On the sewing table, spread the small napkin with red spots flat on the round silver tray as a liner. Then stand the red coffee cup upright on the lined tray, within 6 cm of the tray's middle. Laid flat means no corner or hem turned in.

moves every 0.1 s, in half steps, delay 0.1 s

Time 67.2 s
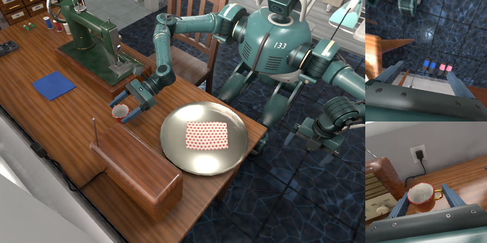C553 R452654374426528439436500577078e485635483 L605668347501600500577499436110e673638365

R597500488502486499500
R596502489500486500500
R597500488500484500500
R596500486500484500500e510490481
R596500486500486500500e513488475
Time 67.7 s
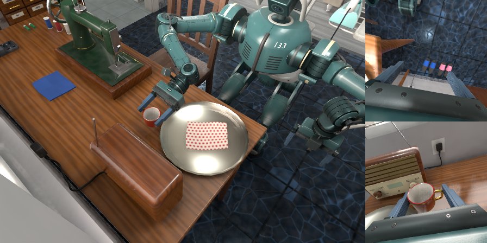C553 R479654371436528429426500567078e486634479 L605668347501600500577499436110e673638365

R597500488500486500500e515492471
R595500487500486500500e515496471
R597500488500484500500e518494469
R597500490500484500500e520494467
R584506491500488500500e518500469
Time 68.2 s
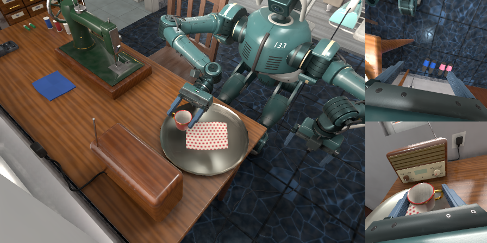C553 R506654368446528420417500556078e491632471 L605668347501600500577499436110e673638365

R569516491500490500500e516504473
R550528494
R533536498500496500500
R517536498
R509530498
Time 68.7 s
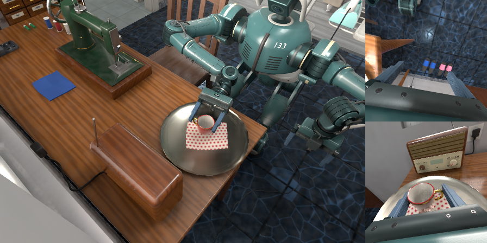C553 R521662367452528417413500550078e495635465 L605668347501600500577499436110e673638365

R504524499
R500520500
hold
hold
R500504500502502499518
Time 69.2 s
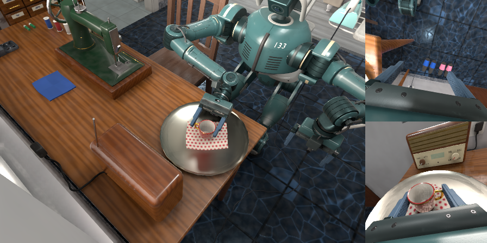C553 R521665367452528417413500550078e495638464 L605668347501600500577499436110e673638365

hold
R500500500500500500500
R500498500
R501496502500500500507
R506488510
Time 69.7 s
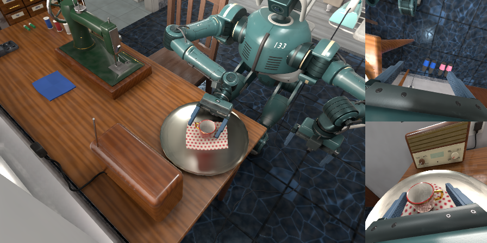C553 R521665367451528417414500551103e495638464 L605668347501600500577499436110e673638365

R513476521500500500503
R516466528
R517458533e498466513
R520448536
R523438536
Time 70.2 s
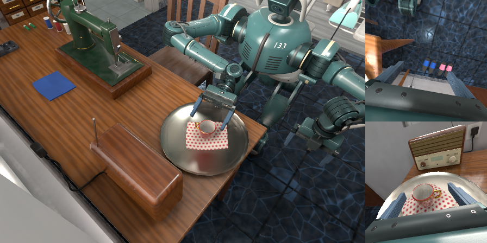C553 R526655375451528417414500551106e494631467 L605668347501600500577499436110e673638365

R523434536
R520434536
R516448528
R510464518
R505482509
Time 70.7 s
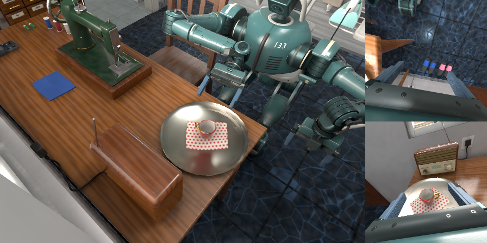C553 R531641382451528417414500551106e495623470 L605668347501600500577499436110e673638365

hold
hold
hold
hold
hold
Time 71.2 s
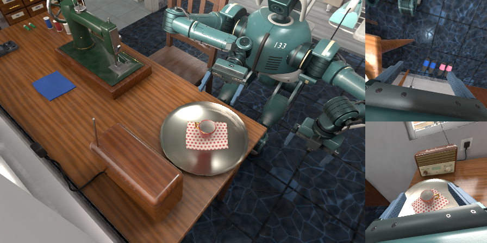C553 R531640383451528417414500551106e495623470 L605668347501600500577499436110e673638365

hold
hold
hold
hold
hold
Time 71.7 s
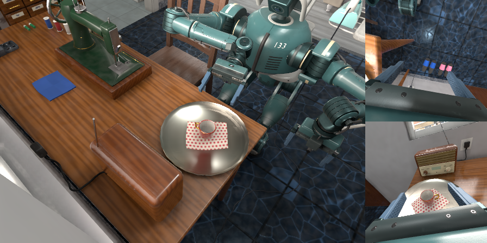C553 R531640383451528417414500551106e495623470 L605668347501600500577499436110e673638365

done
